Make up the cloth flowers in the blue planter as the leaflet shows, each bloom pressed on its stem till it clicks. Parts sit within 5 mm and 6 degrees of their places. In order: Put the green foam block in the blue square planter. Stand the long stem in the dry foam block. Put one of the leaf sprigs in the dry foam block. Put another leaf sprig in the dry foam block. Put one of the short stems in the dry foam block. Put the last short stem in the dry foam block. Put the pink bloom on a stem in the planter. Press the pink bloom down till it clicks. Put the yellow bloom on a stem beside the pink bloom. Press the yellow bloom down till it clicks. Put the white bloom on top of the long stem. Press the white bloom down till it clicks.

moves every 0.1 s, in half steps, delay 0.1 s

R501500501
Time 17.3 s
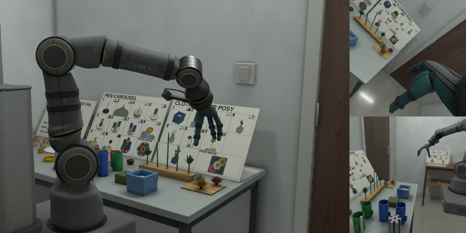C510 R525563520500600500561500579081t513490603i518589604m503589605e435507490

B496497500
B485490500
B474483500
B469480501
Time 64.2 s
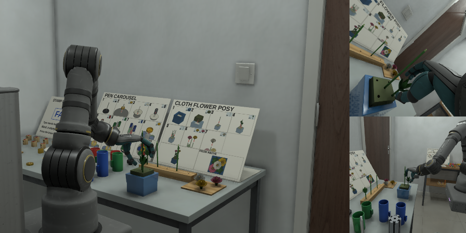C510 R477593580545589511587454519046t513510604i518569605m503569605e445512509

R503462500
R501428501
R501400504
R501376513
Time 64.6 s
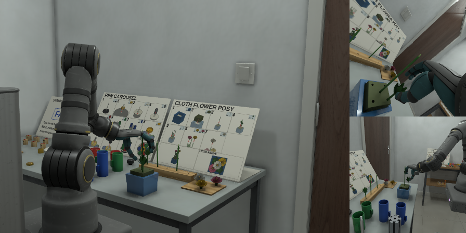C510 R478585580544589511587454519046t513510604i518569605m503569605e444510504

R500364521500498500500
R501372537500492500500
R502392552499484501500
R502434577500476503500
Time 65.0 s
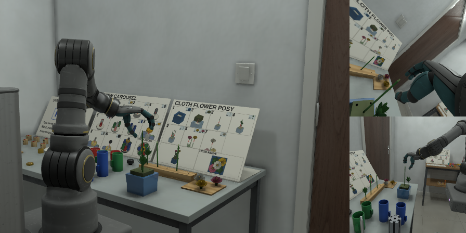C510 R477566585544589512586455521046t513510604i518569605m503569605e443508498

R504478596500470503500
R503520613500464503500
R504548623500458503500
R502564630498454504500
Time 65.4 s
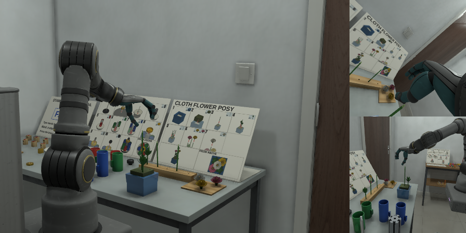C510 R477564601540590518582456536046t513510604i518569605m503569605e445511505

R504570632498452504500
R502572633498452504500
R502574633498452504500
R502574633500452503500
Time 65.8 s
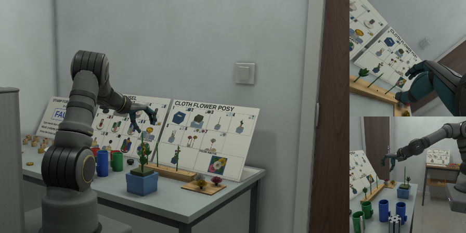C510 R477576623532591526571459558046t513510604i518569605m503569605e449518518

R502576630500454503500
R503578622500462503500
R503578608500468503500
R502572579
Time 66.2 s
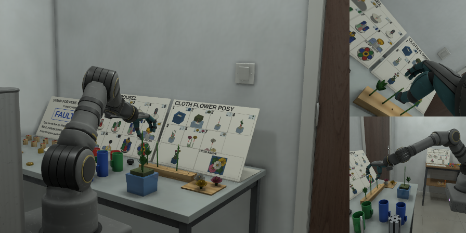C510 R477586640526592530560461570046t513510604i518569605m503569605e453530531

R502560552
R500540527
hold
hold
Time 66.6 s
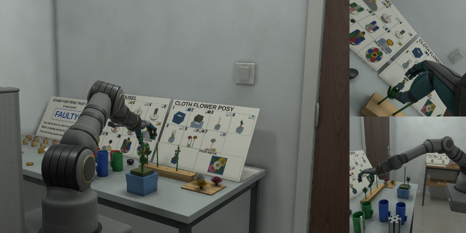C510 R477594647524592531556461573046t513510604i518569605m503569605e454538536

hold
hold
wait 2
R501510499
R501520499500500503500
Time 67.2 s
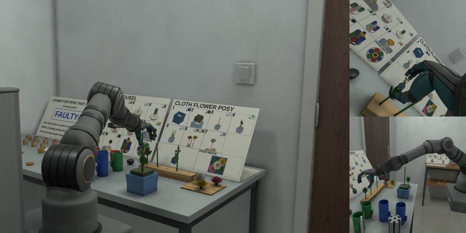C510 R477594647524592532556460573046t513510604i518569605m503569605e454538536

R501534499e508514506
R501538499
R500540497
R499534499
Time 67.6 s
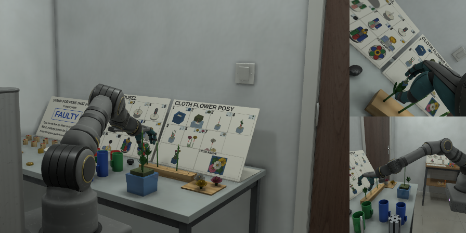C510 R477600647523592531557461573046t513510604i518569605m503569605e455540537

hold
hold
R501504499
hold
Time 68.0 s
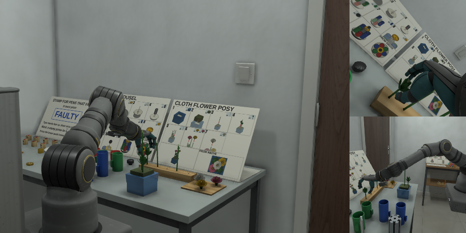C510 R477603647523592532557461573046t513510604i518569605m503569605e455541538

hold
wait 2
Rt500506500i500495500m500495500
hold
Ri500495500m500495500
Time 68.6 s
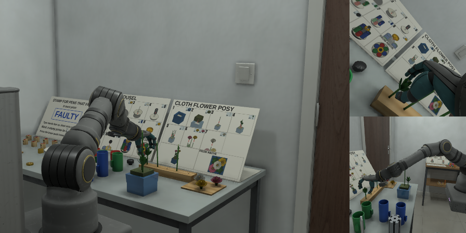C510 R477603647523592532557461573039t513514604i517566605m503565605e455541538

Rt500504500i500495500m500495500
Rt500503500i500495500m500495500
Rt500503500i500495500m500495500
Rt500503500i500495500m500495500
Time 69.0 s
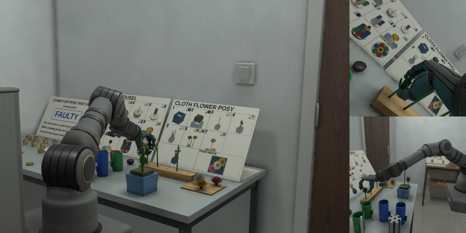C510 R477603647523592532557461573029t513518604i517560605m503559605e455541538

Rt500504500i500495500m500495500
Rt499500500i500499500m501500500
Rt500503499i500498499
Ri500499499
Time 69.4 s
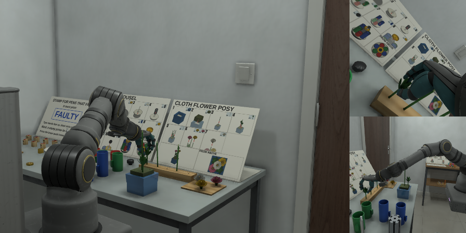C510 R477603647523592532557461573028t513518604i518558606m504558605e455541538

Rt501504500i500497500m500498500
Ri500497500
hold
hold
